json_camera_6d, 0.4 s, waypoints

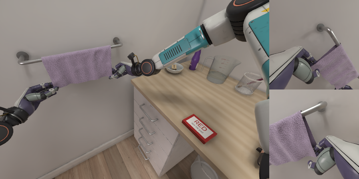R -121 -76 592, -85 48 20, -18 -62 76, 23, tips 15 28 122, 21 66 123, 4 66 123, -12 67 119, -28 69 108. L -338 -11 480, 74 -42 52, 67 47 -58, 16, tips 16 -35 121, 21 -66 123, 4 -65 123, -12 -67 120, -28 -69 108. Camera 1204, 0 -77 -63
{"right": {"position": [-0.121, -0.076, 0.592], "rotation": [-0.492, -0.616, -0.616, -0.178, -0.621, 0.763], "gripper": 0.023, "thumb": [0.015, 0.028, 0.122], "index": [0.021, 0.066, 0.123], "middle": [0.004, 0.066, 0.123], "ring": [-0.012, 0.067, 0.119], "little": [-0.028, 0.069, 0.108]}, "left": {"position": [-0.338, -0.011, 0.480], "rotation": [0.000, -0.776, -0.631, 0.670, 0.468, -0.576], "gripper": 0.016, "thumb": [0.016, -0.035, 0.121], "index": [0.021, -0.066, 0.123], "middle": [0.004, -0.065, 0.123], "ring": [-0.012, -0.067, 0.120], "little": [-0.028, -0.069, 0.108]}}

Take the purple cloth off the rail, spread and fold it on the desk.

{"right": {"position": [-0.125, -0.075, 0.591], "rotation": [-0.501, -0.611, -0.613, -0.177, -0.620, 0.764], "gripper": 0.017, "thumb": [0.015, 0.030, 0.122], "index": [0.021, 0.064, 0.123], "middle": [0.004, 0.064, 0.123], "ring": [-0.012, 0.064, 0.119], "little": [-0.027, 0.065, 0.108]}, "left": {"position": [-0.334, -0.015, 0.483], "rotation": [0.004, -0.778, -0.628, 0.670, 0.468, -0.576], "gripper": 0.014, "thumb": [0.015, -0.032, 0.122], "index": [0.021, -0.062, 0.122], "middle": [0.004, -0.064, 0.123], "ring": [-0.012, -0.063, 0.120], "little": [-0.028, -0.065, 0.108]}}
